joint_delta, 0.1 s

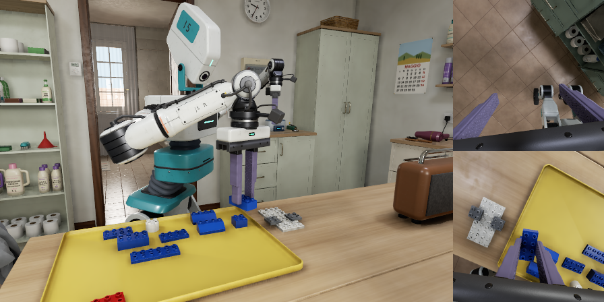R joints 70 72 -46 99 88 -115 56, 412 -440 90, 0 0 -100, -52 -85 0, 30. L joints 131 61 -96 106 -61 112 -121, 368 300 218, 0 -1 -100, 15 -99 1, 128. Torso joints 281. Base. Camera 570 -1048 315, -31 93 -18, 95 31 1

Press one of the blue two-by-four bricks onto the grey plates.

R586441408452493509569490 L503497502495503505500500 T496 B500500500
